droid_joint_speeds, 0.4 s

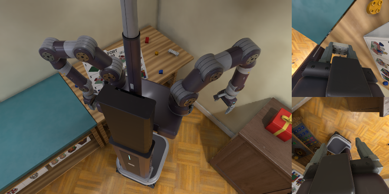R joints 47 34 31 105 1 11 -5, 285 -430 134, 0 0 -100, -67 -74 0, 94. L joints 107 39 45 122 0 -26 -13, 8 356 73, 0 0 -100, 100 8 0, 46. Torso joints 785. Base. Camera -458 -208 1148, 51 21 -83, 38 -93 0

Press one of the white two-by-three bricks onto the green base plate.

[0.00, 0.00, 0.00, 0.00, 0.00, 0.00, 0.00, 0.00, 0.00, -0.01, 0.00, 0.01, 0.00, 0.00, 0.00, 0.61, 0.000, 0.000, 0.006, 0.001]
